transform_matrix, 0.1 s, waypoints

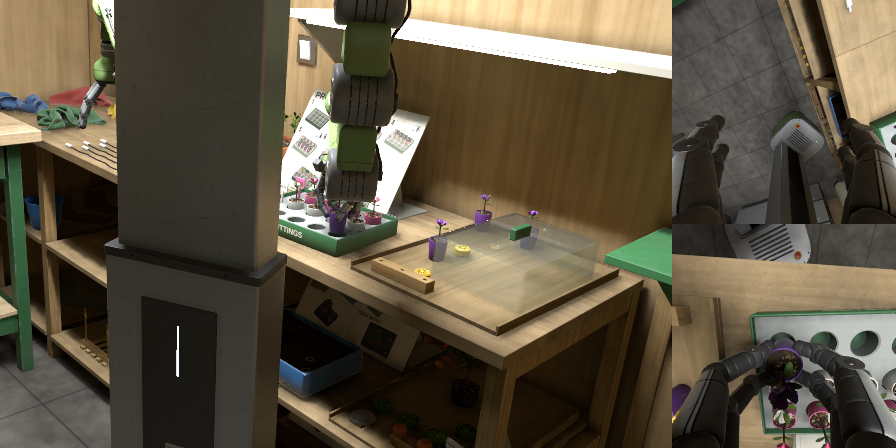R 415 -68 926, 0 0 -100, 35 94 -1, 19, tips 19 -17 146, 18 17 146, -18 18 146, -18 -19 146. L 333 461 1076, 0 0 -100, 64 -77 0, 126, tips 18 74 147, 18 -74 147, -18 -74 147, -18 74 147. Base. Camera -1144 -560 1473, 90 29 -33, 33 -94 8
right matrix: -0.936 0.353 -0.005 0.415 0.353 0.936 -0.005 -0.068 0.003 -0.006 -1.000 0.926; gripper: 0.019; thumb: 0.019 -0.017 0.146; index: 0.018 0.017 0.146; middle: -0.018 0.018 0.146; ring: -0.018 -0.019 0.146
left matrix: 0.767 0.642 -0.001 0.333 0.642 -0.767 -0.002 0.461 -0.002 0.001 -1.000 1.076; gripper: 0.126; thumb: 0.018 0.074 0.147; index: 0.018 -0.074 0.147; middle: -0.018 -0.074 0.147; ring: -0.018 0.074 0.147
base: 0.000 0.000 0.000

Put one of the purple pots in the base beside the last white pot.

right matrix: -0.930 0.367 -0.002 0.415 0.367 0.930 -0.001 -0.068 0.002 -0.002 -1.000 0.925; gripper: 0.005; thumb: 0.019 -0.007 0.142; index: 0.018 0.002 0.140; middle: -0.018 0.004 0.141; ring: -0.018 -0.004 0.140
left matrix: 0.776 0.630 0.000 0.333 0.630 -0.776 -0.001 0.461 -0.001 0.001 -1.000 1.076
base: 0.000 -0.001 -0.001
